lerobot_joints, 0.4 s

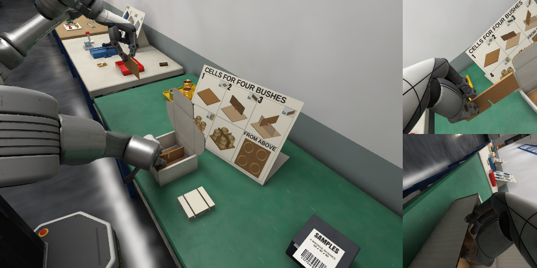R joints 110 68 -130 130 113 5 -63, 563 -155 48, 49 19 -85, -20 98 10, 31, tips 15 27 134, 26 74 135, 7 73 135, -11 43 68. L joints 105 50 -60 124 84 -106 103, 544 42 348, 0 0 -100, -99 -15 0, 0, tips 17 -41 135, 26 -56 136, 7 -55 135, -11 -46 60. Torso joints 661. Base. Camera 464 -737 624, 32 71 -63, 91 -41 0
{"right_j1.pos": 110.1, "right_j2.pos": 68.4, "right_j3.pos": -130.5, "right_j4.pos": 129.9, "right_j5.pos": 113.2, "right_j6.pos": 5.4, "right_j7.pos": -62.9, "right_grip.pos": 30, "right_thumb_x.pos": 14.7, "right_thumb_y.pos": 26.9, "right_thumb_z.pos": 134.1, "right_index_x.pos": 25.8, "right_index_y.pos": 74.2, "right_index_z.pos": 135.5, "right_middle_x.pos": 6.5, "right_middle_y.pos": 73.2, "right_middle_z.pos": 135.2, "right_ring_x.pos": -10.8, "right_ring_y.pos": 42.8, "right_ring_z.pos": 68.3, "left_j1.pos": 105.2, "left_j2.pos": 49.9, "left_j3.pos": -60.1, "left_j4.pos": 124.1, "left_j5.pos": 84.4, "left_j6.pos": -105.8, "left_j7.pos": 102.7, "left_grip.pos": 0, "left_thumb_x.pos": 16.9, "left_thumb_y.pos": -40.9, "left_thumb_z.pos": 134.5, "left_index_x.pos": 25.9, "left_index_y.pos": -55.9, "left_index_z.pos": 135.7, "left_middle_x.pos": 7.3, "left_middle_y.pos": -55.3, "left_middle_z.pos": 135.5, "left_ring_x.pos": -10.9, "left_ring_y.pos": -46.2, "left_ring_z.pos": 60.0, "t1.pos": 661.3, "forward.pos": 0.0, "left.pos": 0.0, "turn_left.pos": 0.0}

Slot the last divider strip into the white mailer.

{"right_j1.pos": 110.4, "right_j2.pos": 68.6, "right_j3.pos": -130.3, "right_j4.pos": 130.1, "right_j5.pos": 113.2, "right_j6.pos": 5.0, "right_j7.pos": -62.6, "right_grip.pos": 32, "right_thumb_x.pos": 14.2, "right_thumb_y.pos": 25.5, "right_thumb_z.pos": 134.1, "right_index_x.pos": 25.8, "right_index_y.pos": 75.3, "right_index_z.pos": 135.3, "right_middle_x.pos": 6.5, "right_middle_y.pos": 74.3, "right_middle_z.pos": 135.2, "right_ring_x.pos": -10.8, "right_ring_y.pos": 43.2, "right_ring_z.pos": 71.4, "left_j1.pos": 105.2, "left_j2.pos": 49.9, "left_j3.pos": -60.1, "left_j4.pos": 124.1, "left_j5.pos": 84.4, "left_j6.pos": -105.8, "left_j7.pos": 102.7, "left_grip.pos": 0, "left_thumb_x.pos": 12.9, "left_thumb_y.pos": -52.9, "left_thumb_z.pos": 130.5, "left_index_x.pos": 24.5, "left_index_y.pos": -50.8, "left_index_z.pos": 133.8, "left_middle_x.pos": 6.7, "left_middle_y.pos": -50.0, "left_middle_z.pos": 133.0, "left_ring_x.pos": -10.9, "left_ring_y.pos": -46.0, "left_ring_z.pos": 59.8, "t1.pos": 661.4, "forward.pos": 0.0, "left.pos": 0.2, "turn_left.pos": 0.0}
